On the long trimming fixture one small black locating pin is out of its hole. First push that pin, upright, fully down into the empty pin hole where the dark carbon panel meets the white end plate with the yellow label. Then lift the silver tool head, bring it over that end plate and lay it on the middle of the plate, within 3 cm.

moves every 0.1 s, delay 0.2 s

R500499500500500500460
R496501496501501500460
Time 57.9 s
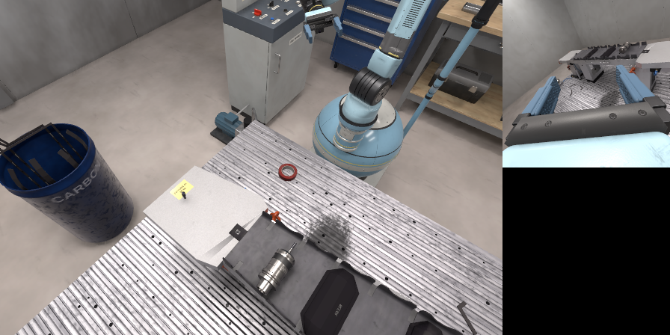C555 R567630487511507401403521491094e663581541

R489504489503503500460
R479508479505504499460
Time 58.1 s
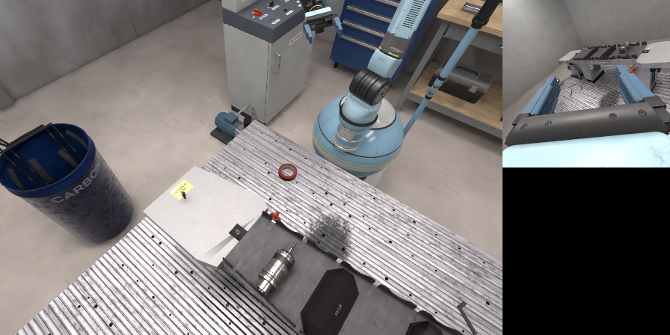C555 R567630487511507401403521491094e663581541

R470512470507506499460
R463516464508508499500
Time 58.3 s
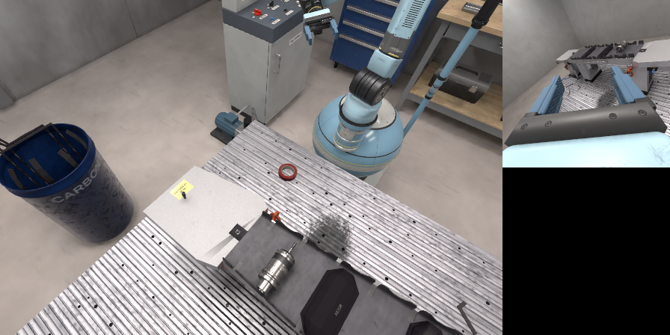C555 R564631484508510401403521494076e661581540

R462516462508509499500
R460517461509509499500
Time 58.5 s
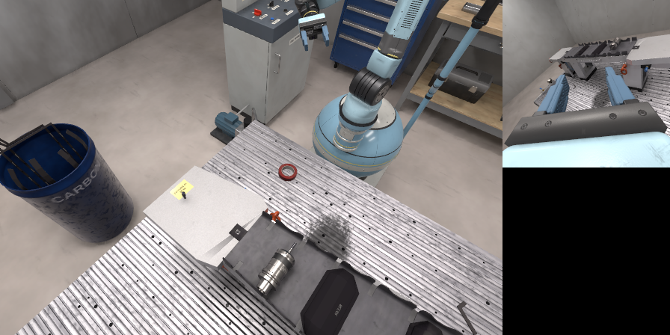C555 R557634477504515401403522499058e657579536

R461517461509509499500
R460517461509509499500
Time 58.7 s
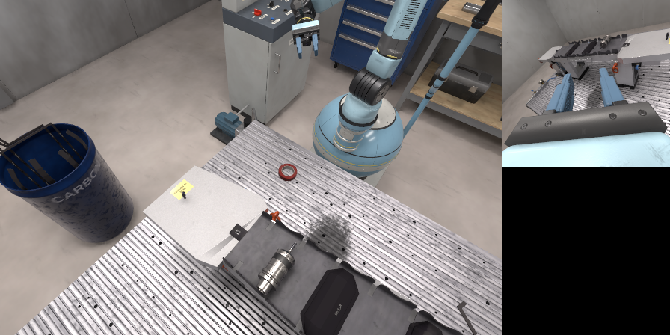C555 R549638469498521402403523506040e651577531

R461517462509509499500
R460517462509510500500
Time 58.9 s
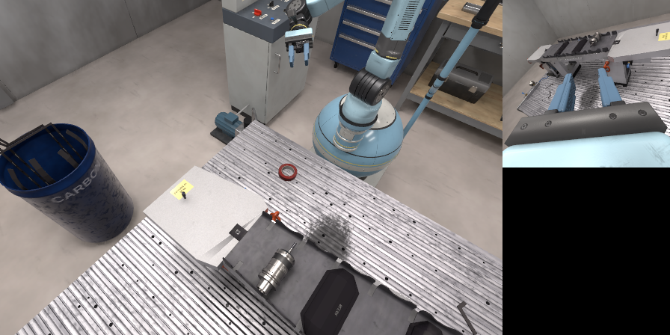C555 R541642461493528404404523514040e645575526

R460516462509510500500
R461516462509509499500
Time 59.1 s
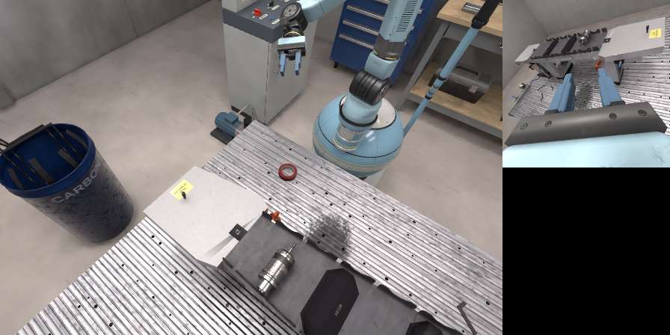C555 R532646453487534407405523521040e639574520

R461516462509509499500
R461516462509509499500
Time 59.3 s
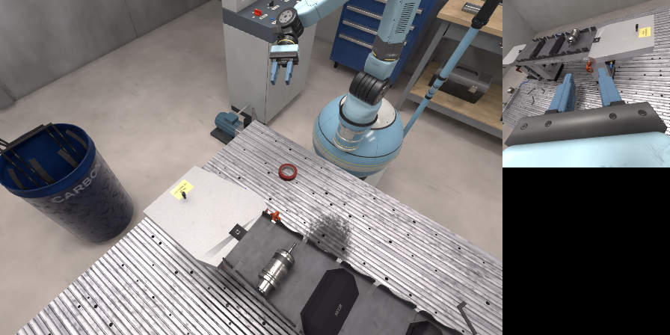C555 R524649445481540410407522529040e633574515

R460516462510509499500
R461516463510509500500
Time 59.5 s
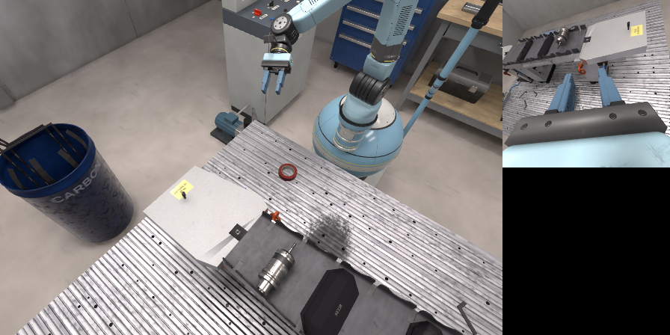C555 R516653437477546414409520536040e627574508

R461516462509510500500
R461516463509510499500
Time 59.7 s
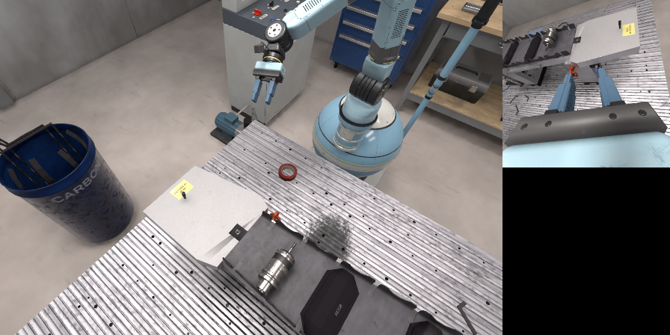C555 R507657429472552419411518543040e621575501

R461516462509509499500
R461515463509509500500
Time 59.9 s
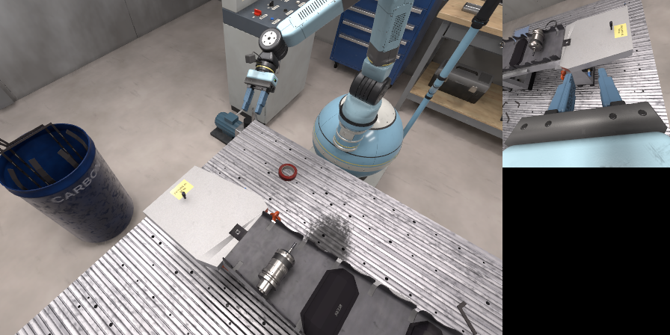C555 R499661421467558425415516550040e615576494

R461515463509509500500e476517453
R461515464509510500500e478521448
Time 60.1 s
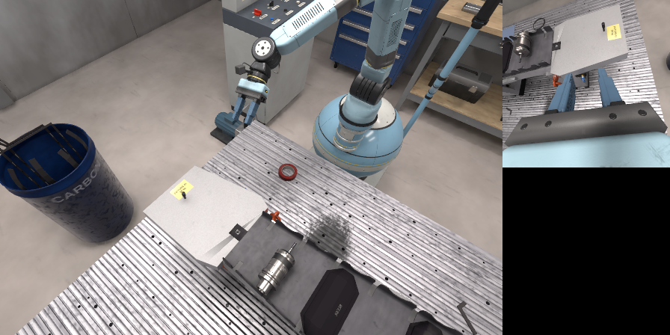C555 R491664413463563431418513556040e609578486

R462515464510510499500
R464515466510510499500
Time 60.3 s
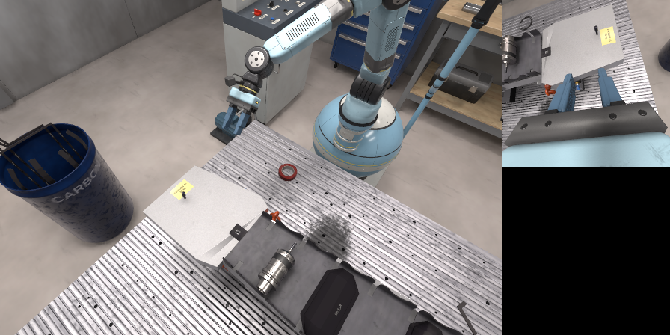C555 R483668405460567438422510561040e604582476

R467516469510510500500
R468518470507507500500
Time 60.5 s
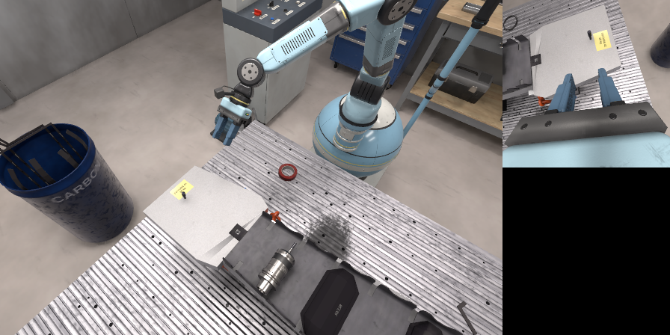C555 R475671398456572446426506567040e600587465

R466521467
R465523467
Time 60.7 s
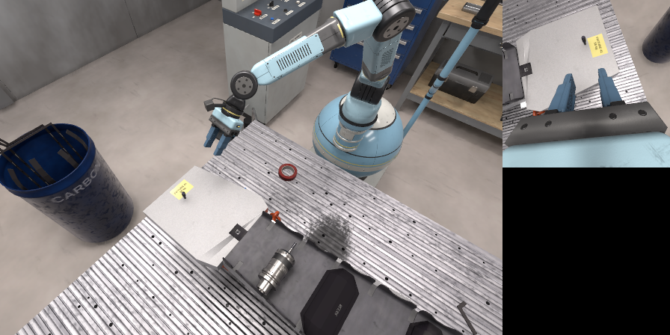C555 R468675391453576454431501572040e596593453

R468525467
R473522473
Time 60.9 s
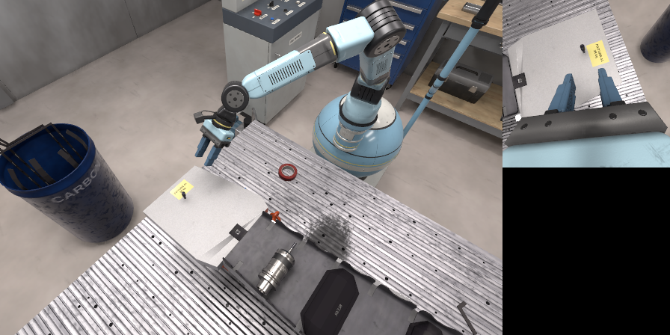C555 R461680384453577456432500573040e591600445

R480517480
R488508489
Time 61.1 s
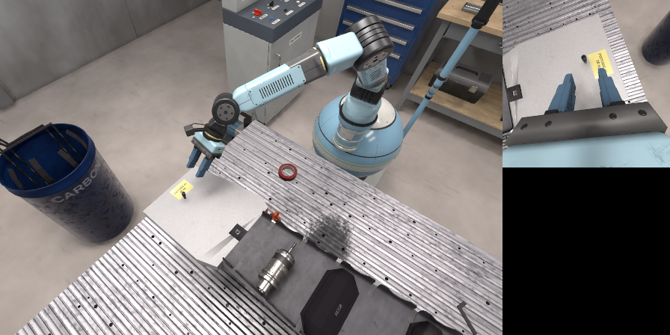C555 R454686377453577456432500573040e584608439

R495502495
R500499499
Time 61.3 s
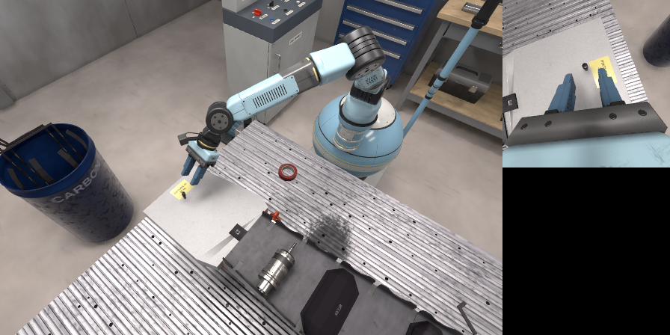C555 R450689373453577456432500573040e580614435

R501498501
hold
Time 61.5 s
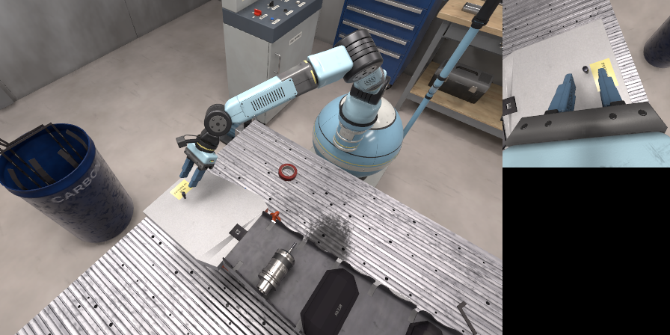C555 R450690372453576456432500573040e578615434

hold
hold
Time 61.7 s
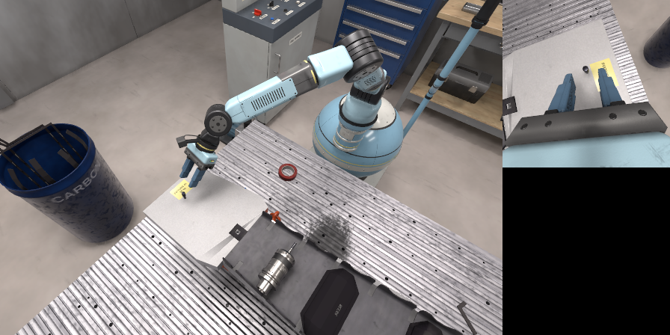C555 R450690373453576456432500573040e579615434

R501497501
hold
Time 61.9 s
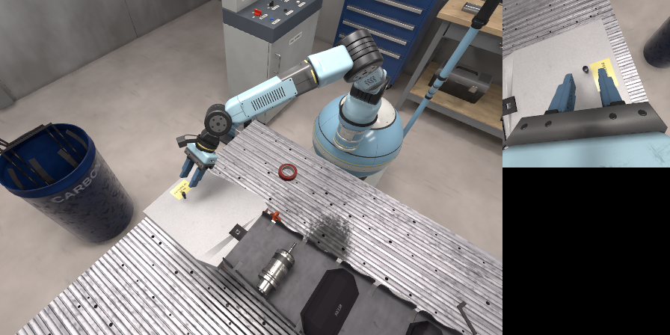C555 R450690373453576456432500573040e579615434

R501497501
hold
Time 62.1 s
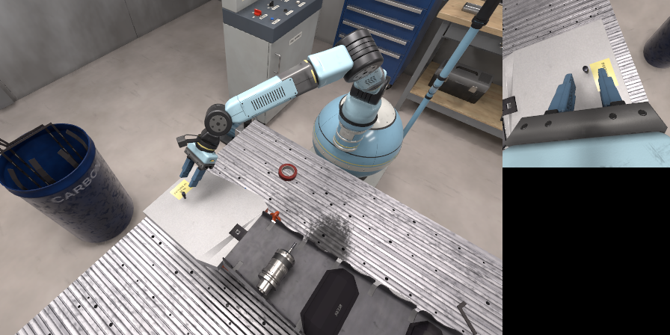C555 R450690373453576456432500573040e579615434

hold
hold
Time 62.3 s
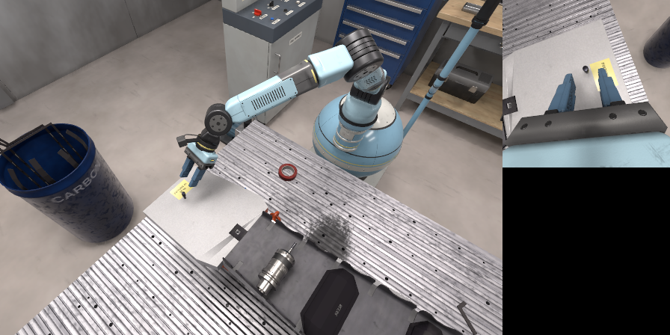C555 R450689373453576456432500573040e579615434

R498503498500500500486
R495507495
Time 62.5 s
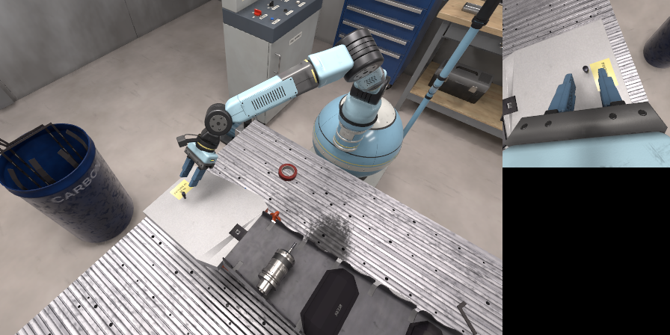C555 R450689373453576456432500573040e579615434

R492511492
R492510492
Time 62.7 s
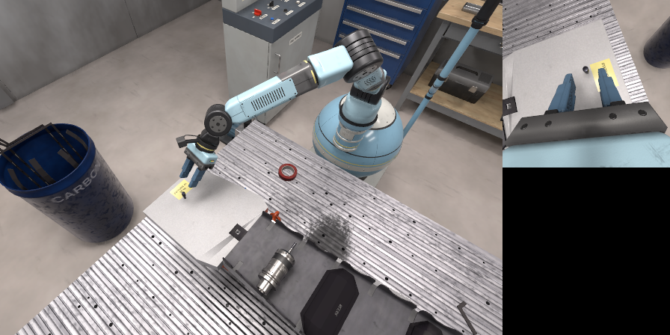C555 R449691372453576456432500573036e578615434

R492512492
R492511492
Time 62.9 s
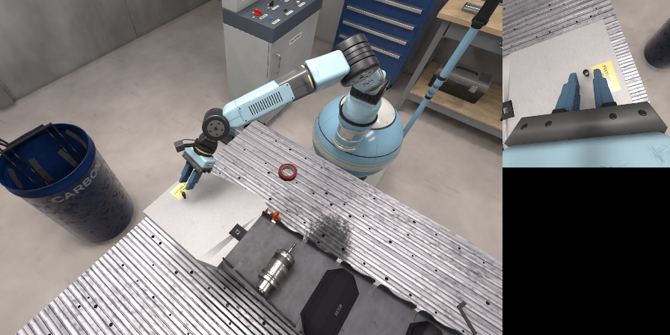C555 R448693370453576456432500573026e577618433

R493511492
R494509492
